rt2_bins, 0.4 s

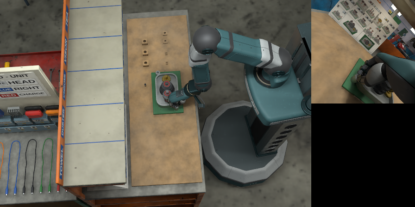R 444 -49 74, 0 0 -100, 99 -16 0, 1, tips 15 39 124, 24 57 125, 6 54 125. Camera 603 628 1827, -3 -37 -93, -98 19 -4

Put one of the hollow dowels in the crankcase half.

0 128 128 127 128 128 128 245 128 123 129 128 132 129 128 131 129
